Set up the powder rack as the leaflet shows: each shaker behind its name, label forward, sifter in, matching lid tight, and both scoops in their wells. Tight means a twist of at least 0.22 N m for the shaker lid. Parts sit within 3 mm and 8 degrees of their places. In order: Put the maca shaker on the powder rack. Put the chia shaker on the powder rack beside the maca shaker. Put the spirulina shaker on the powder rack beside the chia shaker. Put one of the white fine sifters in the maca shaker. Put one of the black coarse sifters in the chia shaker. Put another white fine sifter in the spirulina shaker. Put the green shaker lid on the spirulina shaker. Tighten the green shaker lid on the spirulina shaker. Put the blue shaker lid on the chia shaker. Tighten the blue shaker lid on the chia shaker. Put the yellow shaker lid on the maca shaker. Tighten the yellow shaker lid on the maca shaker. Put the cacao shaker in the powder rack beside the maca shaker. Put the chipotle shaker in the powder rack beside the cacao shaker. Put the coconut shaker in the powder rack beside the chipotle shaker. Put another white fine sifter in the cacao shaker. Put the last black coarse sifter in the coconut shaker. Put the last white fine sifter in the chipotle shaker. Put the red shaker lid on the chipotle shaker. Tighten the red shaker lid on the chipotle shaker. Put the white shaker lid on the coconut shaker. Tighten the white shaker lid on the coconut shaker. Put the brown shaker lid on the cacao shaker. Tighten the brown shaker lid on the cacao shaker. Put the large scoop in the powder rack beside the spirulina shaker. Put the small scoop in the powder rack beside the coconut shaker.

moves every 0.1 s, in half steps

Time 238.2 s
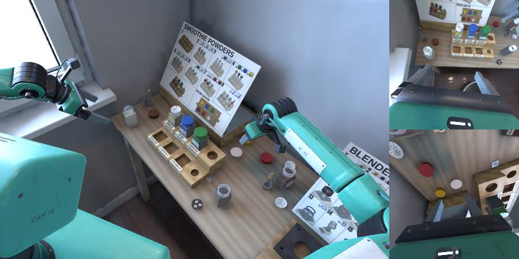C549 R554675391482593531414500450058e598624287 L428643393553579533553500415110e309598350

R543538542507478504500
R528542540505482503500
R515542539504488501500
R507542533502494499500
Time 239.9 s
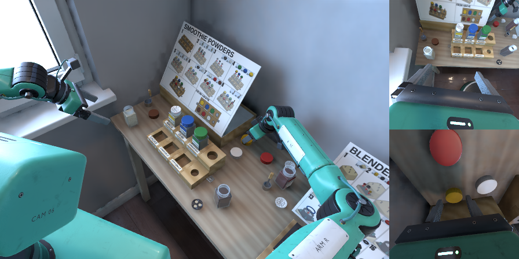C549 R561699412475591532422500437058e587636303 L428643393553579533553500415110e309598350

R496504501
R497506503
R499508502
R499508502
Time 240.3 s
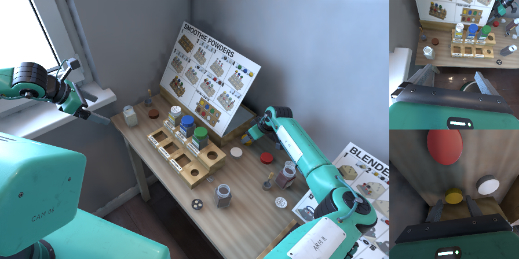C549 R560701413475591532422500437058e586637304 L428643393553579533553500415110e309598350

R499506502
R498506501500498500500
R498506499
R498506499
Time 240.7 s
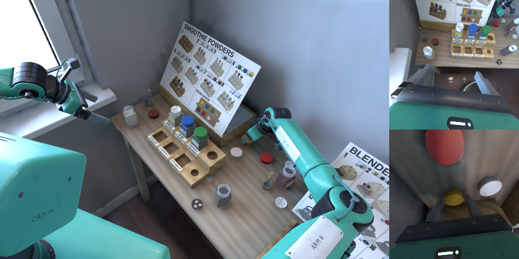C549 R559703414474591532423500437058e585638305 L428643393553579533553500415110e309598350

R499506498
R499508498
R501508498
R501504498
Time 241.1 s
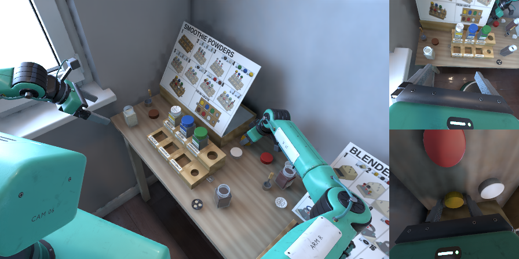C549 R559705414474591532423500437058e585639305 L428643393553579533553500415110e309598350

R499500498
hold
hold
hold
R501498498500500500497
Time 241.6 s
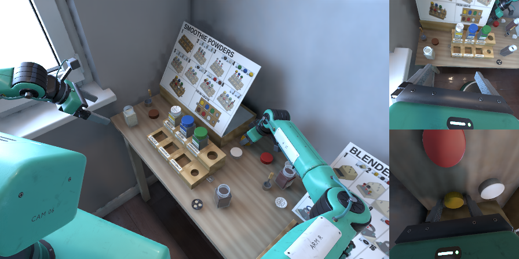C549 R559705414474591532423500437057e585639305 L428643393553579533553500415110e309598350

hold
R499498498500500500497
hold
R499498498500500500497
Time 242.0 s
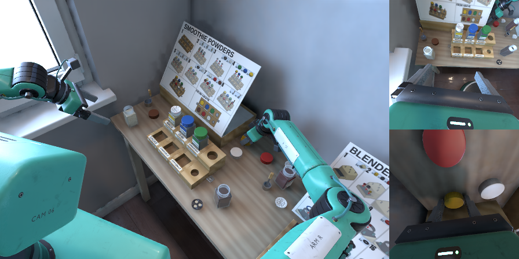C549 R559705414474591531423500437049e585639305 L428643393553579533553500415110e309598350

hold
R501498498502500499497
hold
R501498498500500500497
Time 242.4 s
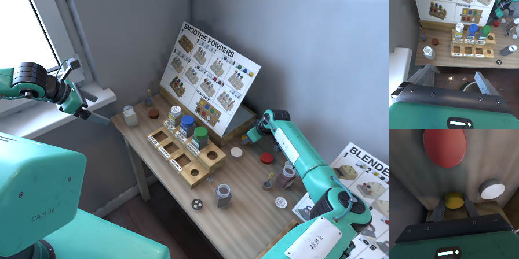C549 R559705414475591532423501437047e585639305 L428643393553579533553500415110e309598350

R499498498
hold
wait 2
R503492495
R505482490
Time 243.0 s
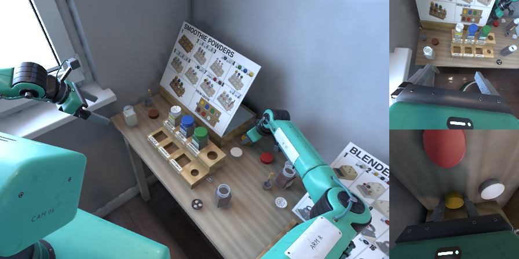C549 R559705413475591532423500437047e585639304 L428643393553579533553500415110e309598350

R510470485
R512460478
R513448467
R507440459
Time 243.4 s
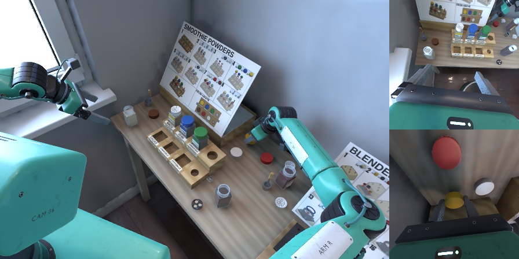C549 R562698410475591532423501437047e589635299 L428643393553579533553500415110e309598350

R493436446
R477436436e532466453
R465438435
R456440442
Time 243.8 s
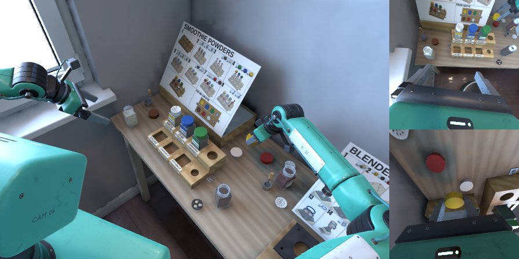C549 R558683396475591532422501437047e597628289 L428643393553579533553500415110e309598350

R445442453
R432446465
R423450478
R418454488
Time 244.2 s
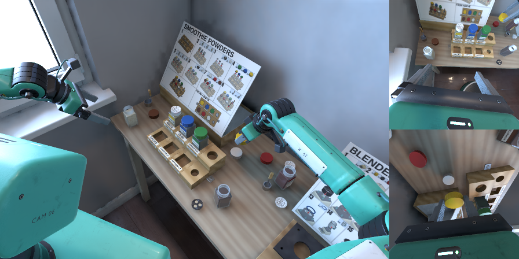C549 R544671389475591532422501437047e598623287 L428643393553579533553500415110e309598350

R415460495
R414464504
R415468516e469484559
R419474529
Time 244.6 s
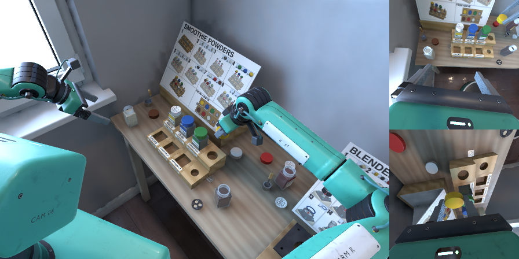C549 R525663390475591532422501437047e593620297 L428643393553579533553500415110e309598350

R422482541
R427488550
R429490558
R432494561
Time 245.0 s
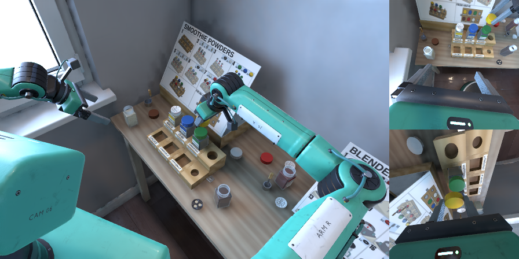C549 R508660401475592531423500437047e582618313 L428643393553579533553500415110e309598350

R435498562
R439498561e436494560
R445498555 Le503502503
R452496549
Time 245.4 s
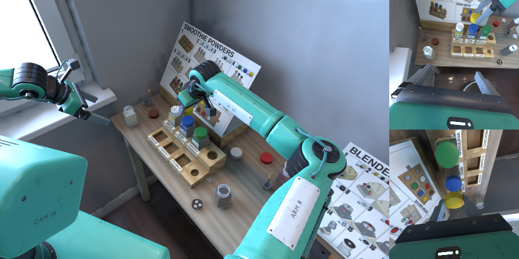C549 R494660415475592531423500437047e568617327 L428643393553579532553500415110e309599350

R458498541
R466510535
R475516528
R482526518
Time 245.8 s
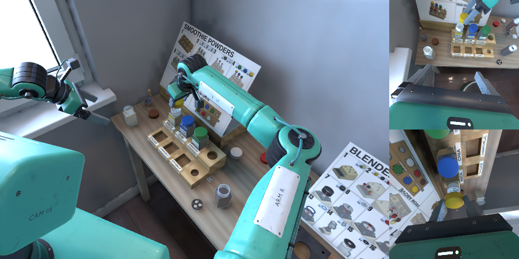C549 R486662424475592531423500437047e558617333 L428643393553579533553500415110e309598350

R491526507
R499522502
R499516498
R501510496
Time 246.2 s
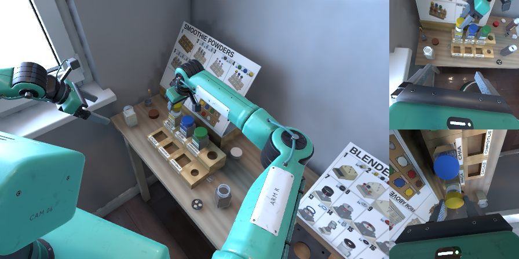C549 R485668426475591532423500437047e556620334 L428643393553579533553500415110e309598350

R501502496
hold
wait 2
R501500498
R499502498
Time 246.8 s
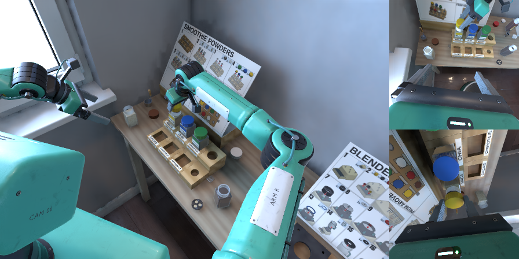C549 R485668425475591532423500437047e556620334 L428643393553579533553500415110e309598350

R499504498
R501504498
R501502498
R501502498
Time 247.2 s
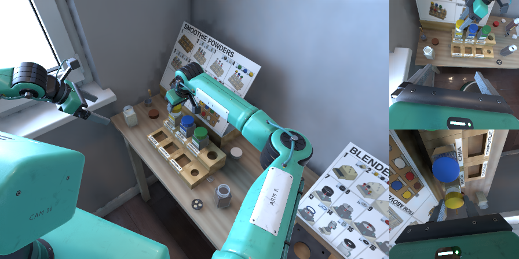C549 R485670425475591532423500437047e556621334 L428643393553579533553500415110e309598350

R501504496
R501504496
R501506498
R501498498
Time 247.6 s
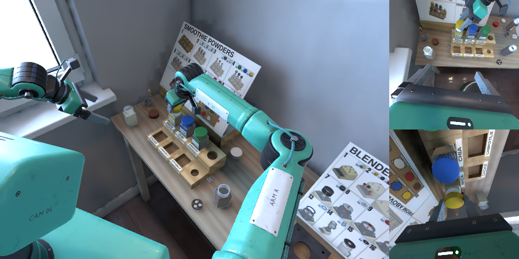C549 R485670425475591532423501437047e556621334 L428643393553579533553500415110e309598350

hold
hold
hold
hold
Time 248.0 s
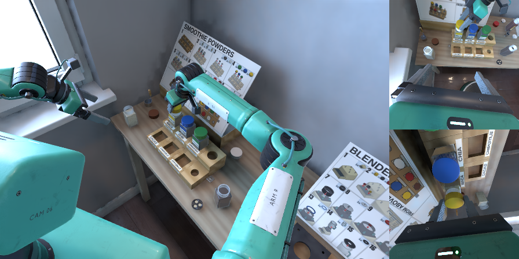C549 R485670425475591532423501437047e556621334 L428643393553579533553500415110e309598350

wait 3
R503496497
hold
R502500499
hold
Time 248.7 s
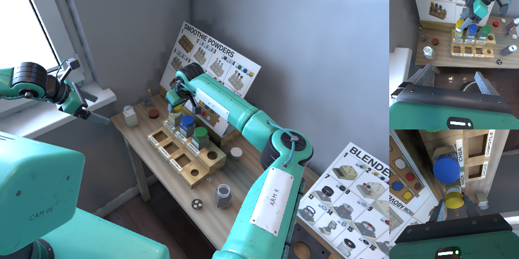C549 R485670426475591532423500437047e556621334 L428643393553579533553500415110e309598350

R499504498
R501504496
R501504496
R501504498
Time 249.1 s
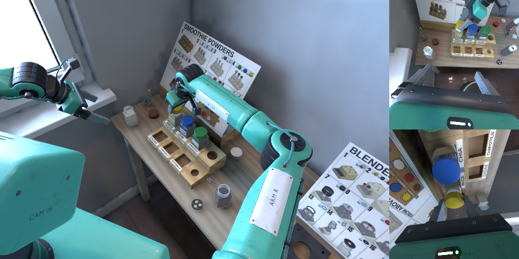C549 R485671425475591532423501437047e556622334 L428643393553579533553500415110e309598350

R501504498
R501504498
R501504498
R501504498
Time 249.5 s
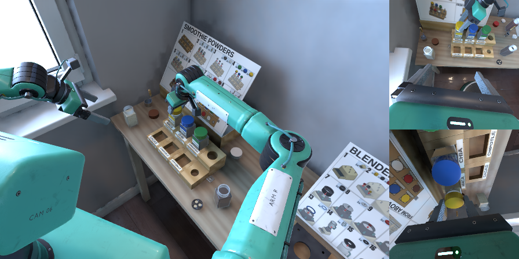C549 R485672426475591532423500437047e556622334 L428643393553579533553500415110e309598350

R501506498
R501498498
hold
hold
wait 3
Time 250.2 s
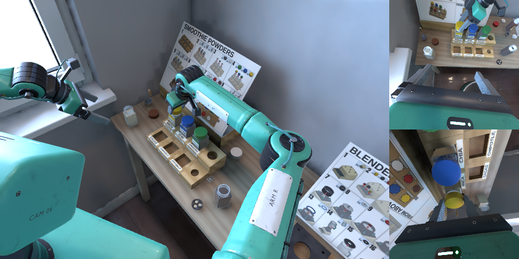C549 R485672426475591532423500437047e556622334 L428643393553579533553500415110e309598350

R501498498500500500510
hold
hold
hold
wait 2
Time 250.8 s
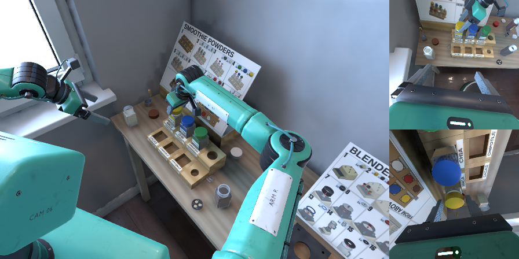C549 R485672426475591532423500437057e556622334 L428643393553579533553500415110e309598350

R501498498497500497500
R501500498492500494500
R499500498484500488500
R501500498479502483500
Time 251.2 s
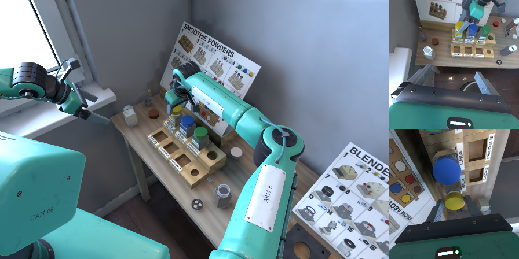C549 R485673426479595525423500437057e551620336 L428643393553579533553500415110e309598350

R499498498476502480500
R501498496476500480500
R501498496478500481500
R503498495481500485500
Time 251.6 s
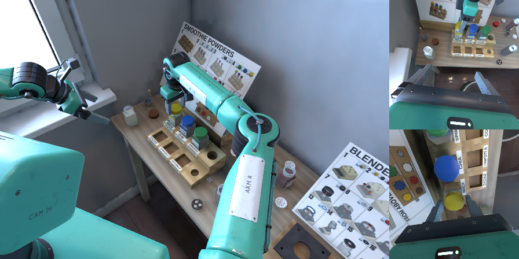C549 R485673426495600506422500437057e538616342 L428643393553579533553500415110e309598350

R503498495486500487500
R501498498491500492500
R501496498
hold
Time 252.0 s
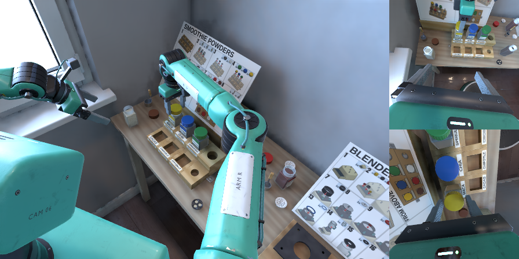C549 R485673425500600500422500437057e531615344 L428643393553579533553500415110e309598350

hold
R501498498500500500497
hold
R499498496500500500497
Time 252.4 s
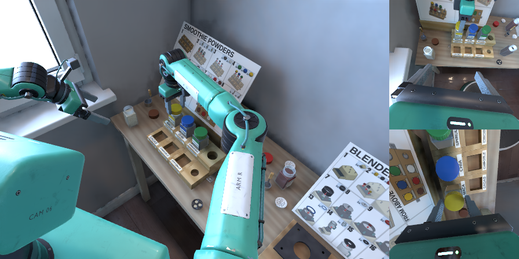C549 R485673426500600500422500437051e531615344 L428643393553579533553500415110e309598350

R501498496
R501498498502500499497
hold
R501498496500500500497
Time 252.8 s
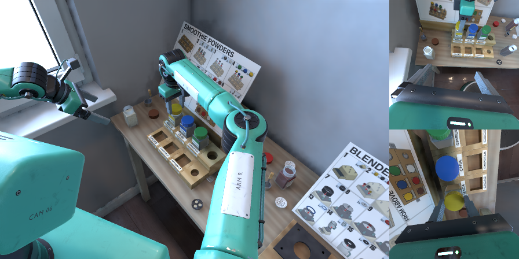C549 R485673426500600500422500437047e531615344 L428643393553579533553500415110e309598350

hold
R501498498501500502497
hold
R501498496500500500500
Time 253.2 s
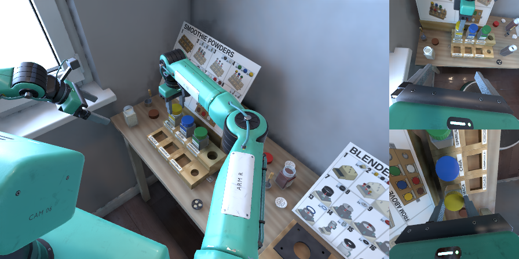C549 R485673426500600500422500437047e532615344 L428643393553579533553500415110e309598350

hold
hold
R501498498500502500500
R501500498500514500500
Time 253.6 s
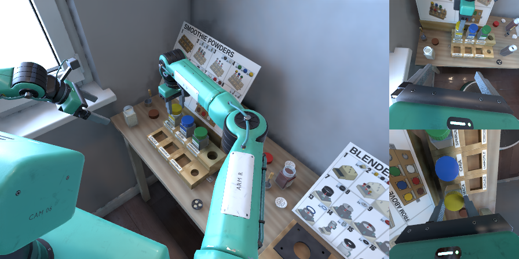C549 R485673425500600500421500439047e532615344 L428643393553579533553500415110e309598350

R501500498500532500500
R503502497500556500500
R503502497500574500500
R501502498501582502500
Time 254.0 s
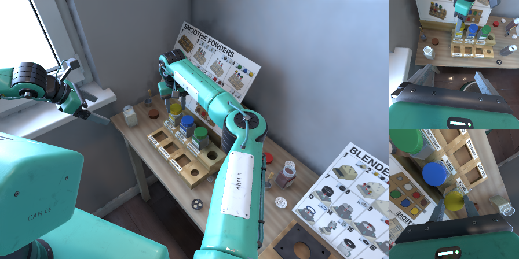C549 R485673425500600500404500472047e531615344 L428643393553578533553500415110e309598350

R501502498500584500500
R501502498500586500500
R501502498500586500500
R503500497501586502500
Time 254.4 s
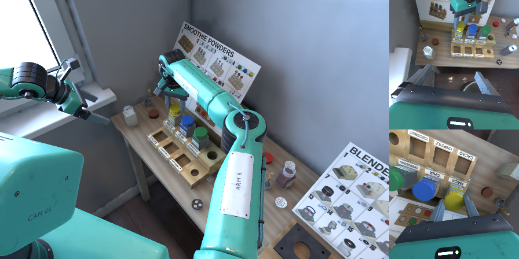C549 R485673425500600500406500535047e531615344 L428643393553579533553500415110e309598350

R503500497501586502500
R501502498500584500500
R501502498500584500500
R501500498500584500500
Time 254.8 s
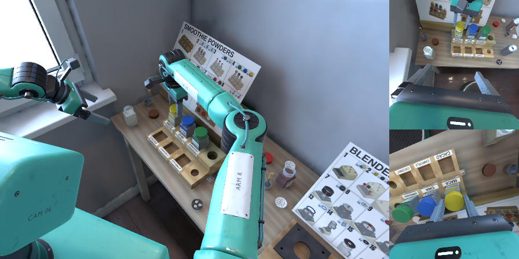C549 R485673425500600500454500589047e531615344 L428643393553579533553500415110e309598350

R503500497500584500500
R503502497500586500500
R503502497500586500500
R503500497500584500500
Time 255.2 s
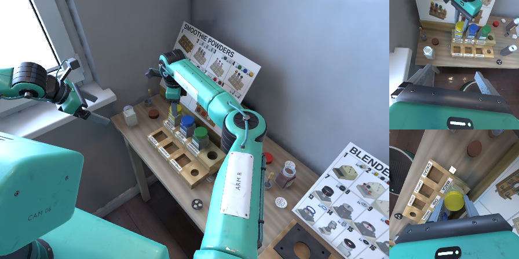C549 R485673426500600500517500599047e531615344 L428643393553579533553500415110e309598350

R503500497500582500500
R503502497502566499500
R503502497502548499500
R504502499500526500500
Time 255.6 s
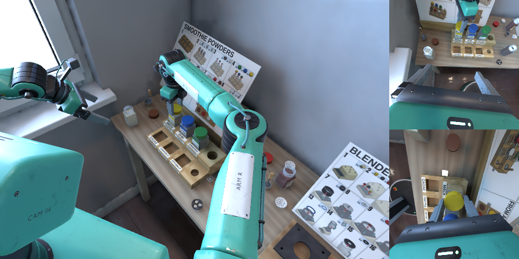C549 R485673426500600500558500581047e532615344 L428643393553579533553500415110e309598350

hold
hold
R501498498500500500500
hold
hold
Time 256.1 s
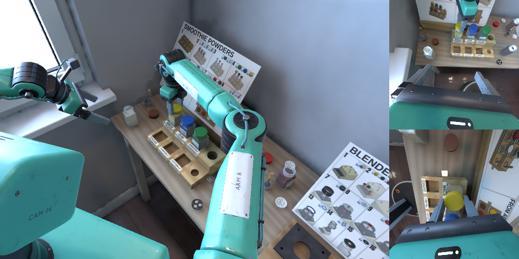C549 R485673426500600500560500580047e531615344 L428643393553579532553500415110e310598350

hold
R501498498500500500510
hold
hold
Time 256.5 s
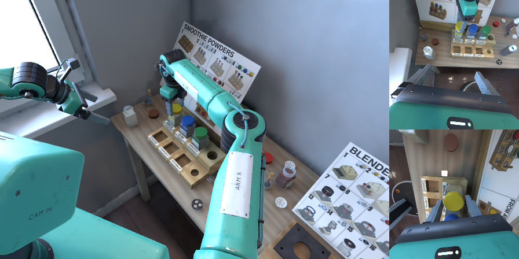C549 R485673426500600499560501580057e531615344 L428643393553579533553500415110e309598350

hold
R501498496502498499500
R501498498502480499500
R501498498500458500500
